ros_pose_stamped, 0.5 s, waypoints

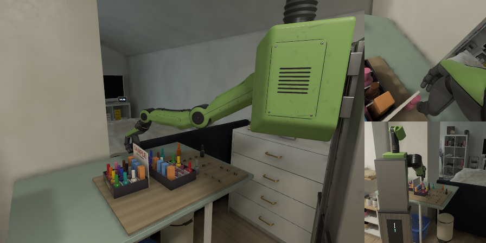R 746 -165 934, 0 0 -100, 100 -2 0, 31, tips 15 24 124, 24 70 125, 6 70 125, -10 40 66. Base. Camera 41 558 1310, 48 -85 -22, -87 -49 0
pose: {position: {x: 0.7461, y: -0.1653, z: 0.9342}, orientation: {x: -0.716, y: -0.698, z: 0.001, w: 0.002}}
gripper: {position: 0.0309}
thumb: {thumb_x: 0.0145, thumb_y: 0.0239, thumb_z: 0.1243}
index: {index_x: 0.0238, index_y: 0.0698, index_z: 0.1252}
middle: {middle_x: 0.0065, middle_y: 0.0697, middle_z: 0.1252}
ring: {ring_x: -0.0099, ring_y: 0.0399, ring_z: 0.0656}
base: {forward: 0.0000, left: 0.0000, turn_left: 0.000}

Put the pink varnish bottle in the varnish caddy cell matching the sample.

pose: {position: {x: 0.7468, y: -0.1641, z: 0.9101}, orientation: {x: -0.716, y: -0.698, z: -0.001, w: 0.001}}
gripper: {position: 0.0238}
thumb: {thumb_x: 0.0149, thumb_y: 0.0292, thumb_z: 0.1243}
index: {index_x: 0.0238, index_y: 0.0652, index_z: 0.1251}
middle: {middle_x: 0.0065, middle_y: 0.0643, middle_z: 0.1252}
ring: {ring_x: -0.0099, ring_y: 0.0404, ring_z: 0.0651}
